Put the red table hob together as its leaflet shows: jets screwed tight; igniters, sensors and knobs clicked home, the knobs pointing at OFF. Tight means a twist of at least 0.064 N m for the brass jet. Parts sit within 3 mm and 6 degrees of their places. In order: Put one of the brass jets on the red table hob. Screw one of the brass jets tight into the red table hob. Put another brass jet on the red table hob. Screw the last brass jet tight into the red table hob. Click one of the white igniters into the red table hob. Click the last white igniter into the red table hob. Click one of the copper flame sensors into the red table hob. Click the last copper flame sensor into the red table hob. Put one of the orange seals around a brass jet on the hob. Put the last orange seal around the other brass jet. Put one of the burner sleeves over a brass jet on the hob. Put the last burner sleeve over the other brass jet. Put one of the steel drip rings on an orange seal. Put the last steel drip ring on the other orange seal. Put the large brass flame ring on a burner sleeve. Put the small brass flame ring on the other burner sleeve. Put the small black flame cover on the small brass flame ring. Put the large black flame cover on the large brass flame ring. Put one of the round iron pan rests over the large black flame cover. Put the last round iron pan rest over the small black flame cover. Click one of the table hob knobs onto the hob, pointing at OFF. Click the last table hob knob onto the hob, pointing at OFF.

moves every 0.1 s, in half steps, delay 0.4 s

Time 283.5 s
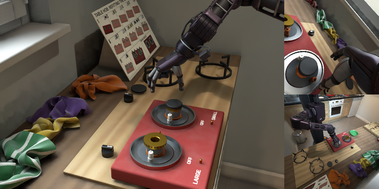C529 R517613464501600500400501494074t513496605i520582605m505582605r492533555l482533550e582551515

R461532590e503516505
R459534590
R458538592
R461540588
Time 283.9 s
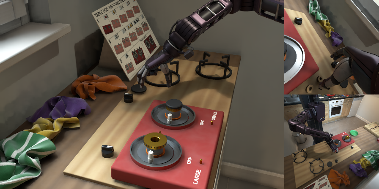C529 R510621483500600500400500494074t513496605i520582605m505583605r492533555l482533550e586556520

R466534579
R475528559
R484522537
R490514518
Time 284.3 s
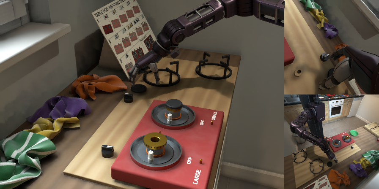C529 R501628501500600500400500494074t513496605i520582605m505583605r492533555l482533550e586561520

hold
R500500500
hold
hold
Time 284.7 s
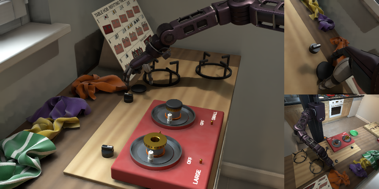C529 R497634512500600500400500494074t513496605i520582605m505583605r492533555l482533550e583568518

R503506499
R503514499
R503518497
R503516497
R503514497
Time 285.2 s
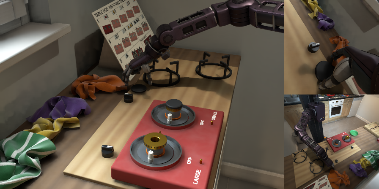C529 R496634513500600500400500494074t513496605i520582605m505583605r492533555l482533550e583569517

R503508499
R501504498
hold
R503500499
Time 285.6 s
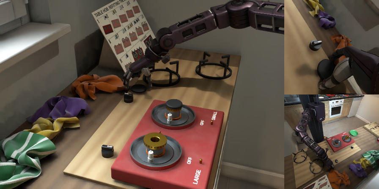C529 R496638512500600500400500494074t513496605i520582605m505583605r492533555l482533550e582570517

hold
Rt500505500i500495500m500495500
hold
Ri500495500m500495500
